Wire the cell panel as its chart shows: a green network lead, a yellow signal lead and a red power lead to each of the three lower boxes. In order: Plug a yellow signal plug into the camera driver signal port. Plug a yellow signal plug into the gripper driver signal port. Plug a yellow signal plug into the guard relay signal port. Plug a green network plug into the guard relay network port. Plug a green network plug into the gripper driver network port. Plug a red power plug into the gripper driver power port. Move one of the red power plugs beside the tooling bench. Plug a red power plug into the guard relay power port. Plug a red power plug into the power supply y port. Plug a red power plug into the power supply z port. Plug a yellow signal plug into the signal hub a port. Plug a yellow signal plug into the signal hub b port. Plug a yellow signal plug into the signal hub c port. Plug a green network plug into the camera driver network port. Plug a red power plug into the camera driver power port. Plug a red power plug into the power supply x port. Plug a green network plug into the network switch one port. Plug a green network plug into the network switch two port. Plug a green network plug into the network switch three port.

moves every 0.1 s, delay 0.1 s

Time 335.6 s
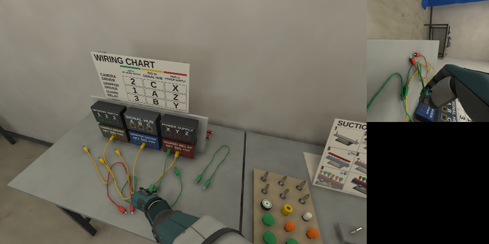C541 R472657327513564576401502515004t515533624i516558626m507545563e525548243 E560541

R512499506500503500500 B500500517
R514499507500503500500 B500500519
R515500507500503500500 B500500520
R516500507500503500500 B500500520
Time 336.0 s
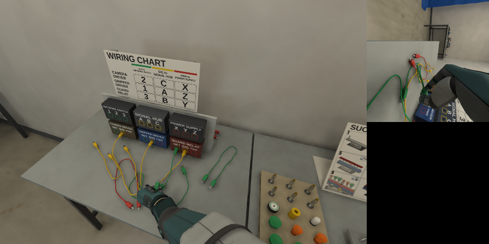C541 R477656330516564575402501519004t515533624i516558626m507545563e527548244 E560541

R517500507500504500500t503519494 B500500521
R519500508500504500500 B499500522
R520500508500504500500 B499500523
R520499508500504500500 B500500524
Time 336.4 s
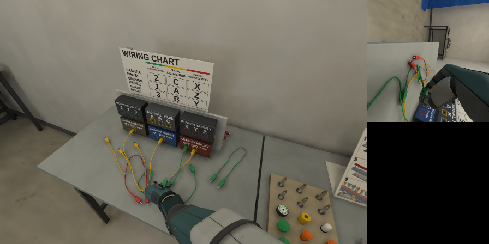C541 R485657333520564574403501524004t515533624i516557626m507545563e529548244 E560541

R521499508500504500500 B500500524
R523500508500505500500 B500500524
R523500508500505500500 B500500525
R523500507500505500500 B500500526
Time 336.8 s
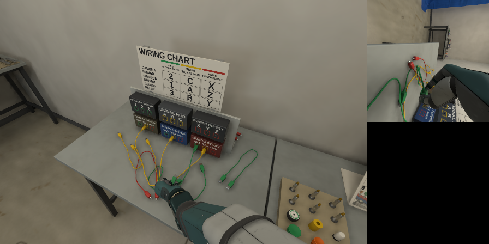C541 R493657336524564573405501531004t516533624i516557626m507545563e532548245 E560541

R524500507500505500500 B500500526
R525500507500505499500 B500500525
R525500507500505499500 B500500526
R525500506500505500500 B499500526
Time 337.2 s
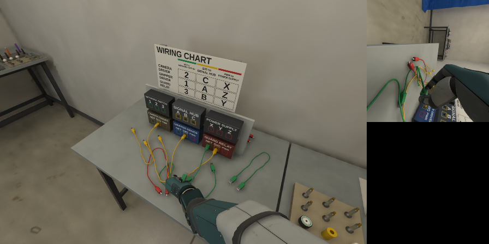C541 R503657339530564571407502537004t516533624i516557626m507545563e535547246 E560541

R525500505500505500500 B499500526
R525499505500505500500 B500500525
R526499505500505500500 B500500524
R526500505500505500500 B500500524
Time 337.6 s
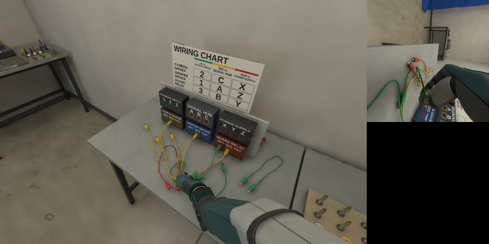C541 R513656341535564568410502544004t516533624i516557626m507545563e538547247 E560541

R525500504501505500500 B500500524
R524500503501505500500 B500500523
R524499502500505500500 B500500522
R524499502500505499500 B500500521
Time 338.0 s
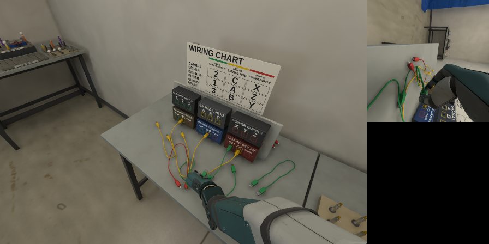C541 R523657342539564566414501550004t516533624i516557626m507545563e541547247 E560541

R522500502500505499500 B500500521
R522500502500505500500 B500500520
R520500501500504500500 B500500519
R520499500500504499500 B500500517
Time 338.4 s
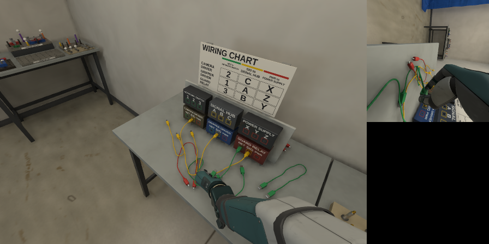C541 R532657343544564563417501556004t516533624i516557626m507545563e544546247 E560541

R520500500500504499500 B500500516
R519500500500504500500 B500500514
R517500500500504500500 B499500513
R515500500500503500500 B499500512
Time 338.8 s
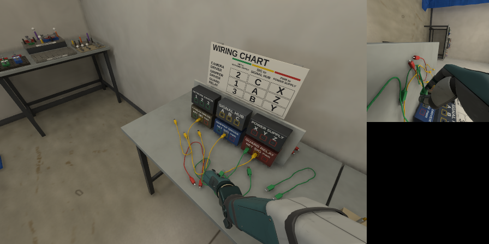C541 R540657343547564561420502560004t516533624i516557626m507545563e546546247 E560541

R513500500500503500500 B500500511
R512500500500503500500 B500500509
R512500500 B500500507
R510500499500502499500 B500500506
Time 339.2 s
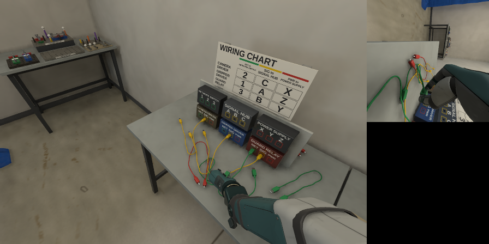C541 R545657343549564559423501563004t516533624i516557626m507545563e547546247 E560541

R508500499 B500500505
R507500499500502500500
R506499499 B500500501
R505499500
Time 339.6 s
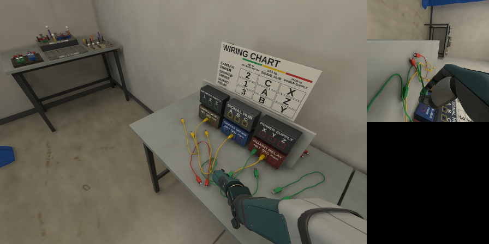C541 R549657342551564558424502565004t516533624i516557626m507545563e549546247 E560541

R503500500
R502500500
R501500499
hold
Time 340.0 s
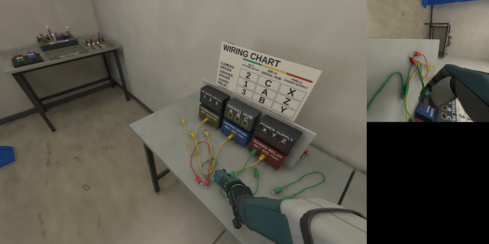C541 R550656343551564558424502565004t516533624i516557626m507545563e549546247 E560541

hold
hold
R499500505500501501500
R498500510501502503500
R496499516501503505500
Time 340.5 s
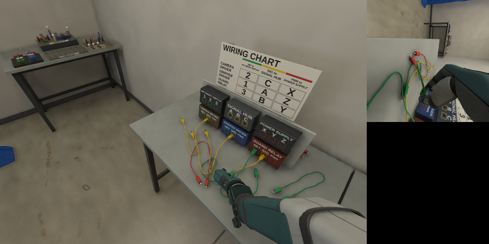C540 R550657344551564557425501566004t516533624i516557626m507545563e549546247 E560541

R495498521501503507500
R494498526502504508500
R494499530503504508500
R493499532503504508500
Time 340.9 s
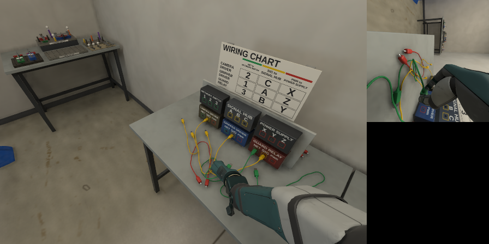C541 R547656353547568556429492570004t516532624i516557626m507545563e548549252 E560541

R492499533503504509500t502522492i504480492
R492499533503503508500t502525490i504476490
R492499532504503507500t503529488i503472487
R494499531504503507500t506531485i501469483
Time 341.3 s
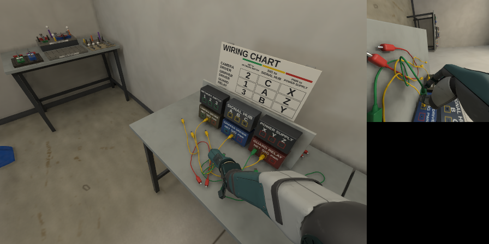C541 R544656367542571556434482573002t512534624i520557626m507545562e548554259 E560541

R495499531505503506500t509534483i504465480
R497500532506502505500t510537481i507462478
R499502532506501503500t511537481
R501502532505501501500i508463478
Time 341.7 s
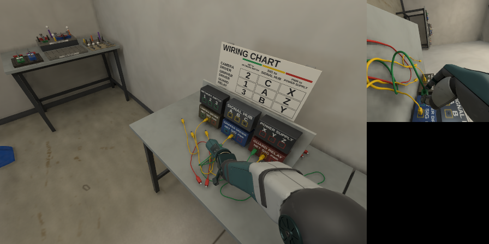C541 R543656381538570560439471574002t511534623i516557626m507545562e547561267 E560541

R502502531503500499500
R502504530498499496500
R502506529493497493500
R503507527490497492500
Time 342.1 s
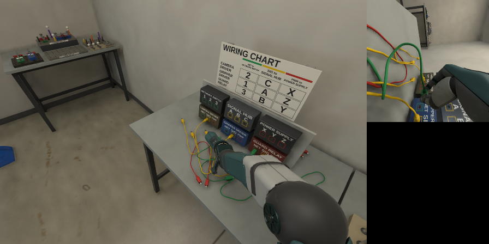C541 R544658394540569560437473573002t513534624i516557626m507545562e547569274 E560541

R504507525489497492500
R508510522489497492500
R513513519490497493500
R515513517492498494500
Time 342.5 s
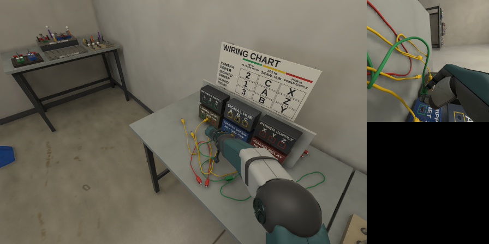C541 R547662404546573550432493573003t514534624i516557626m507545562e548579280 E560541

R515511515495499496500
R513508512498500498500
R510506508499500499500
R505503504t508535482i508466481
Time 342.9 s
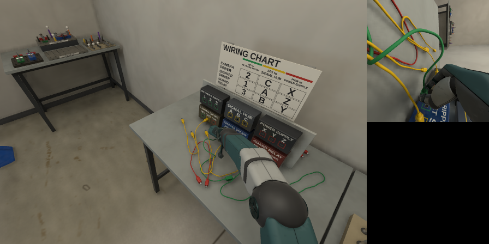C541 R553666409550574546431501573003t515534624i516557626m507545562e550589285 E560541

R501501501500500500500t507529487i506472486m500501499
Rt505522492i504479491
Rt501518494i503482493
hold
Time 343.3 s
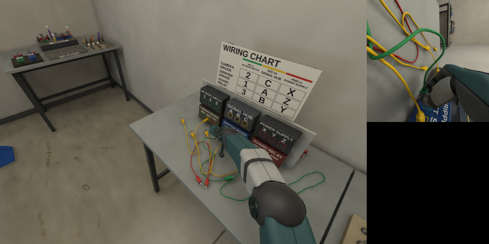C541 R553667410550574545431502573003t520534624i516558626m507546562e550591286 E560541

Rm500499501
hold
R500499501
hold
R500500500
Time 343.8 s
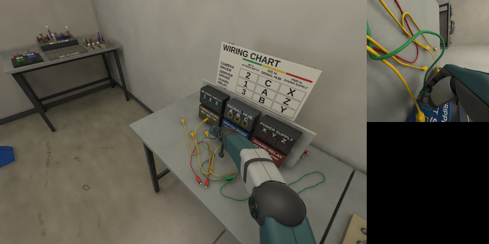C541 R553667410550574545431502573003t519533624i516558626m507545562e550591286 E560541

Rt499519493
hold
hold
R500499500500499499500
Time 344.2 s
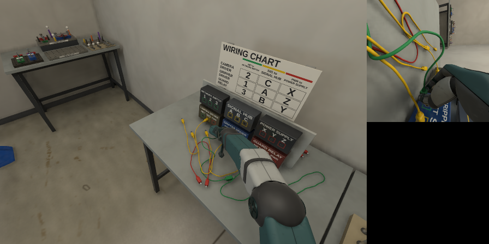C541 R553667410550574545431502573003t518533624i516558626m507545563e550591286 E560541

R500499500500499498500
R499499500500498497500
R499499500500496496500
R499499500500495494500t499518493i504481492
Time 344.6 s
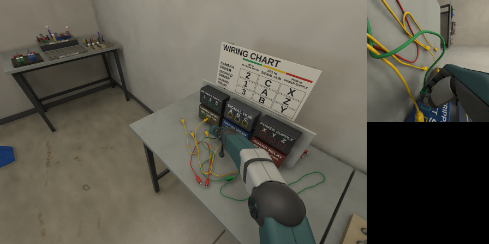C541 R553667410551572546430504571003t518533624i516558626m507545563e550591286 E560541

R500499500500495493500
R501500501500495493500
R501500501500495493500
R502499502500496494500
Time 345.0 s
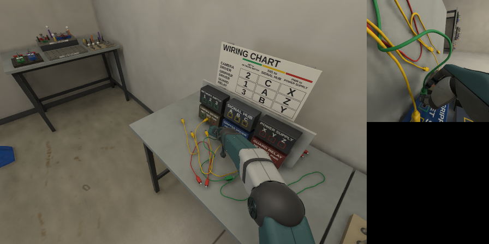C541 R553666411554568550426510566003t514533624i520557626m507545563e550591286 E560541

R502498503500497496500t505518494
R503498504499499498500
R502499503
hold
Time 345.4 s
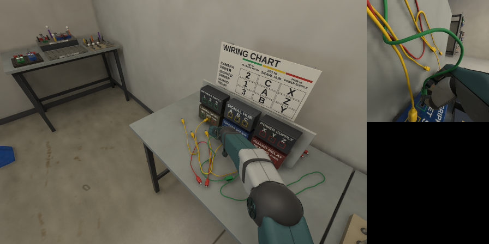C541 R554666412556564552423515563003t513533624i520557626m507545563e550593286 E560541

R501499500t506519494
hold
hold
Rt507519493i499481492
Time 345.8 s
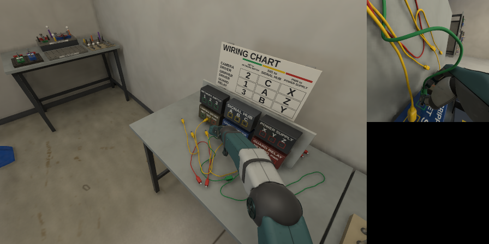C541 R554665413556565552424516563003t514533624i520557626m507545563e550593287 E560541

R500500499
R501500497
R503499496i503483494
R504499496
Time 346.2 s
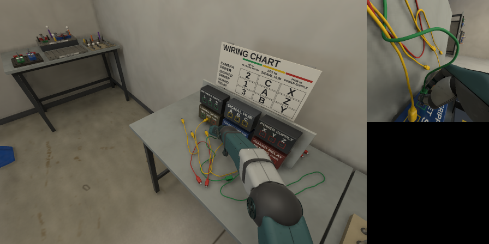C541 R554665412556565552424516563003t519533624i516557626m507545563e550593286 E560541

R504500497t500519493i503482493
R503500498500500500500
R503500499t499517494i504480492
R503499500
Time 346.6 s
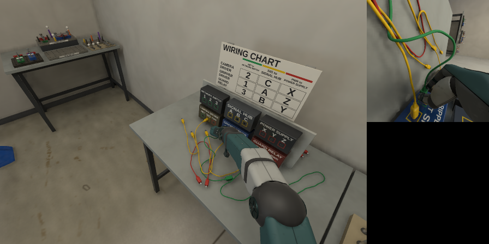C541 R556665411556564552424516563003t520534624i516558626m507545563e550591286 E560541

R502500501500500500500
hold
R501500500
R502499500
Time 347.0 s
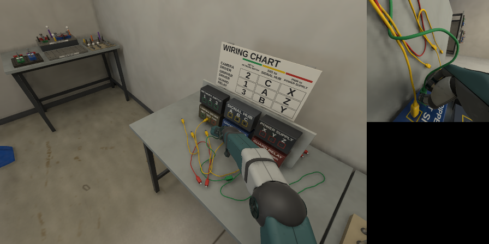C541 R556665411557564552424516563003t518534624i519558626m507545563e551591286 E560541

R502500501
R503500501500500500500t501518493i500479491
R503500502t501522492i501475489
R500500500t502527489i503471486
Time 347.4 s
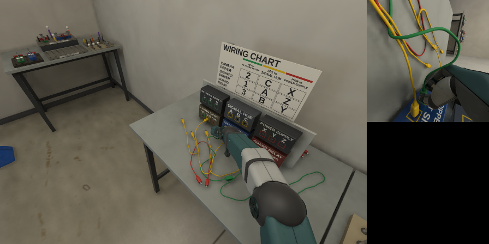C541 R557665411557564552424516563003t518534624i518558626m507545563e551592286 E560541

R501500499t502529488i506469485
Rt502529487i506470485
hold
hold
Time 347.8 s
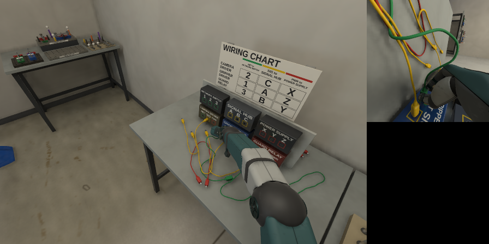C541 R557665411557564552424516563003t518534624i516558626m507545563e551591286 E560541

hold
Rt502531485i507466482
R501500501t502534483i508463479
R500501502t502536481i508461477
R499501502
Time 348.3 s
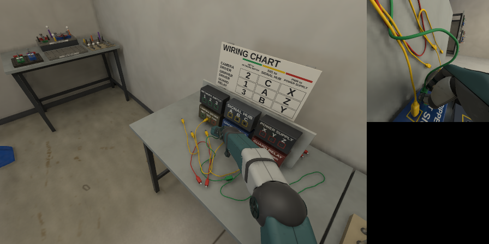C541 R557665411557564552424516563002t518535624i516558626m507545563e551591286 E560541

R499501503
R499501503
R499501503
R499501503
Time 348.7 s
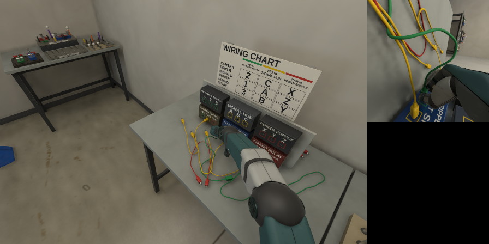C540 R556666412556564552424516563002t518535624i516558626m507545563e551593287 E560541

R499501503
hold
R500500502t500535482
R500499502
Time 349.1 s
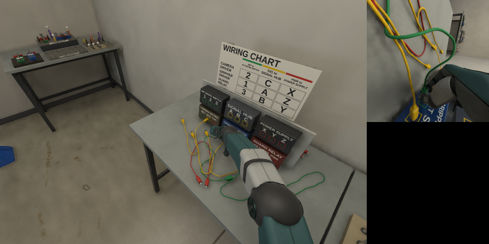C540 R556666413556564552424516563002t519535624i516558626m507545563e551594287 E560541

R500499503
hold
R501500503
R502500503
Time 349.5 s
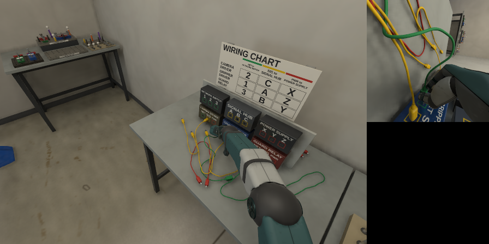C540 R556666413556565552424516563002t520535624i516558626m507545563e551594287 E560541

R500500500500500500500t498535482
R500500500
hold
hold
